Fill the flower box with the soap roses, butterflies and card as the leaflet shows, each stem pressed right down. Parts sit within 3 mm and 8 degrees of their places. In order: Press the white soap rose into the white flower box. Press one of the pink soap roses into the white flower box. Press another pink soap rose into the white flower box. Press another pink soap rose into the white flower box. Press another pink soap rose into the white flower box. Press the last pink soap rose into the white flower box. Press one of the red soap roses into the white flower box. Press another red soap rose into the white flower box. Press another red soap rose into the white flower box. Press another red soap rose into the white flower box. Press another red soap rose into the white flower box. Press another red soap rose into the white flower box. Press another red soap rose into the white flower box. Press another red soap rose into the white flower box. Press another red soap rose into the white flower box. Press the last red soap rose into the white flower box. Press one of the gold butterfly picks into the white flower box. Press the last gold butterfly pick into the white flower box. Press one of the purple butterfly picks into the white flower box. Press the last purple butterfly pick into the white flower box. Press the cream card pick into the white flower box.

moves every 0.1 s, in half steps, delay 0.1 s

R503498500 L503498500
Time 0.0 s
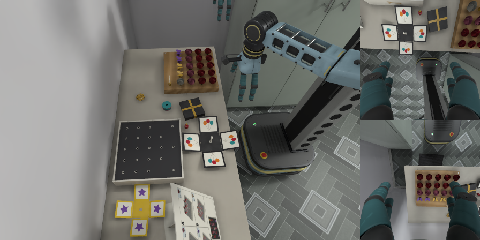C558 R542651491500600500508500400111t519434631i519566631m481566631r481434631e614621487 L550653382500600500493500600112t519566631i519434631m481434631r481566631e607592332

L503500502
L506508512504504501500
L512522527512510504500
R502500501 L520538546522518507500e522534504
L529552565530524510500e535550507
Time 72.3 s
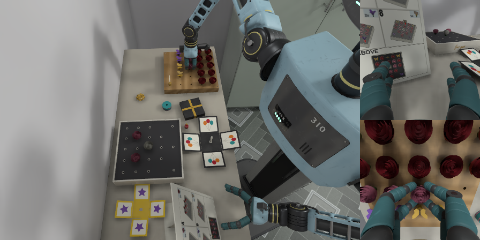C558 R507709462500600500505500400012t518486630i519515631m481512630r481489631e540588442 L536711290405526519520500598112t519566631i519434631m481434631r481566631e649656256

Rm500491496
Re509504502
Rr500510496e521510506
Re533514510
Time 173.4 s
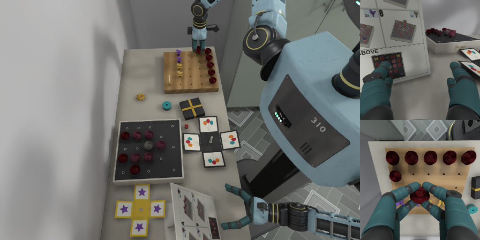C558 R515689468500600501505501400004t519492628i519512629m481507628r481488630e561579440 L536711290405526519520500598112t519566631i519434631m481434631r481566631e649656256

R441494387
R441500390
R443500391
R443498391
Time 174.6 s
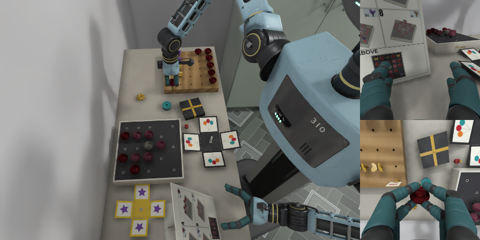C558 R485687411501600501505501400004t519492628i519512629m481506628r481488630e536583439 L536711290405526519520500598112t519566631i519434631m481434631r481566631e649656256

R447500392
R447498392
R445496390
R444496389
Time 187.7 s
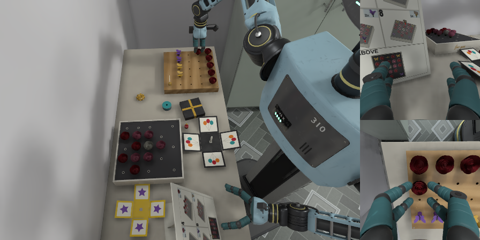C558 R519703489500600500505500400028t519478631i519522631m481522631r481478631e554595446 L536711290405526519520500598112t519566631i519434631m481434631r481566631e649656256

R502510501
R500512500
R501512498
R500514497
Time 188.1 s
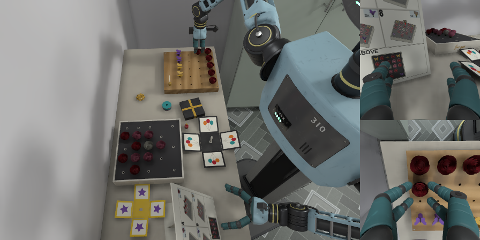C558 R519705490500600500505500400028t519478631i519522631m481522631r481478631e553597446 L536711290405526519520500598112t519566631i519434631m481434631r481566631e649656256

R500514497
R501514498
R501512498
R500512497
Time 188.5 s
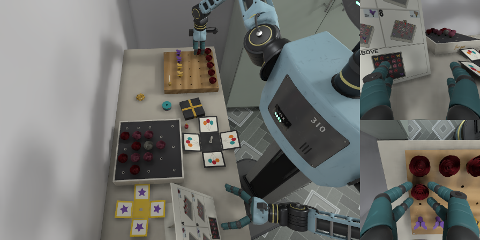C558 R519708490500600500505500400028t519478631i519522631m481522631r481478631e552599446 L536711290405526519520500598112t519566631i519434631m481434631r481566631e649656256

R500508497
hold
hold
hold
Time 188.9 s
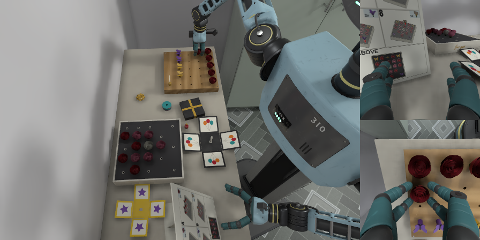C558 R519710490500600500505500400028t519478631i519522631m481522631r481478631e551600447 L536711290405526519520500598112t519566631i519434631m481434631r481566631e649656256

Rt500511500i500489500m500489500r500511500
Rt500502500i500495499m500494499r500504499
Rt500503500i500496500m500496500r500503500
Rt500505500i500495500m500495500r500505500
Rt500505500i500496500m500495500r500504500
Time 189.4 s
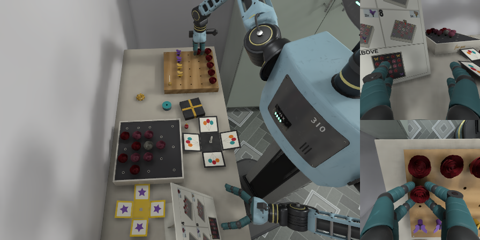C558 R519710490500600500505500400017t519482631i519516631m481516631r481483631e551600447 L536711290405526519520500598112t519566631i519434631m481434631r481566631e649656256

Rt500505500i500495500r500505500
Rt500502499i500496498m500495498r500504498
R501500498t500505497i500491496m500490495r500509496
Rt500507496i500487494m500486493r500513494
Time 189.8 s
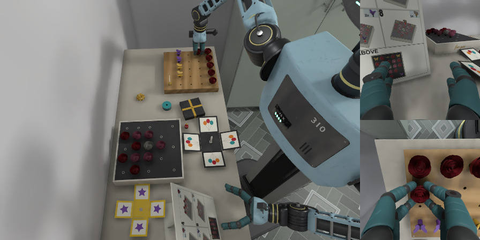C558 R519709490500600500505500400012t519486631i519515632m481514632r481485631e551600447 L536711290405526519520500598112t519566631i519434631m481434631r481566631e649656256

Rm500487494r500512495
R500492497m500488495
R501482498i500489496
R501470498
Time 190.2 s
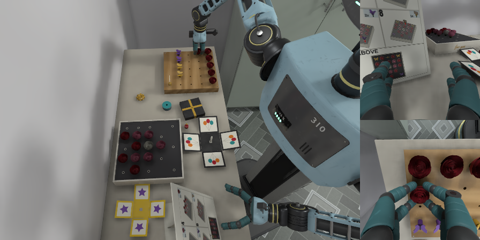C558 R519709490500600500505500400010t519487630i519513630m481513630r481486630e551600447 L536711290405526519520500598112t519566631i519434631m481434631r481566631e649656256

R501456498e511472496
R498442496
R496424495
R485418476
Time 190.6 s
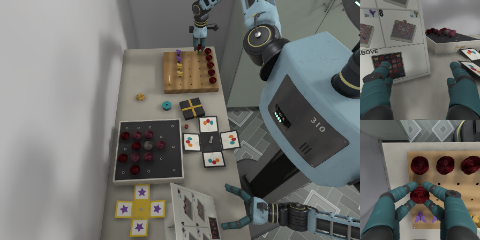C558 R519701490500600500505500400009t519487630i519513630m481513630r481486630e554595446 L536711290405526519520500598112t519566631i519434631m481434631r481566631e649656256

R472420448
R455436420e501436476
R443456404
R436478393
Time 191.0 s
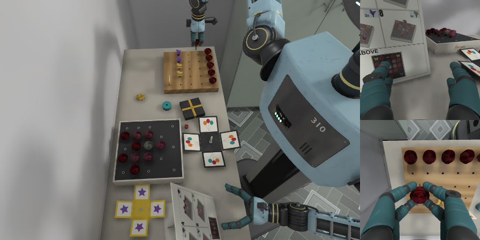C558 R513688478500600501505501400009t519487630i519513630m481512630r481486630e556582441 L537711290405526519520500598112t519566631i519434631m481434631r481566631e649656256

R434492389
R437500389e463476486
R439502388
R439502388
